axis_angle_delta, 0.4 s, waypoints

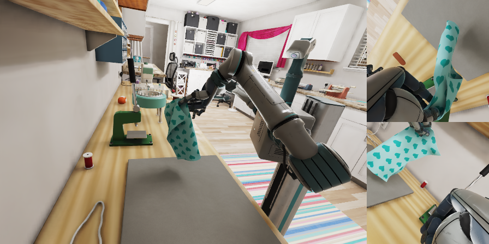R 468 56 145, 21 22 -95, 68 67 30, 0, tips 21 44 80, 18 49 119, 6 36 87, -8 31 78, -20 32 71. L 494 282 273, 93 17 -31, 18 53 83, 0, tips 18 -42 123, 24 -60 122, 6 -54 125, -8 -29 64, -17 -31 56. Camera 402 848 431, 13 -92 -37, -98 -19 11

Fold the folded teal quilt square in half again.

right position: 0.0 0.0 0.0; thumb: 0.1 0.1 0.0; index: 0.0 -0.1 0.0; middle: 0.0 0.0 0.0; ring: 0.0 0.0 0.1; little: 0.1 0.1 0.0
left position: -0.1 -0.5 0.0; rotation: 0.94 0.16 -0.30 12.6; gripper: 0.0; thumb: -0.1 -2.1 -1.0; index: -0.1 0.7 -0.2; middle: -0.1 1.4 -0.7; ring: 0.0 0.0 -0.1; little: 0.1 0.0 0.1
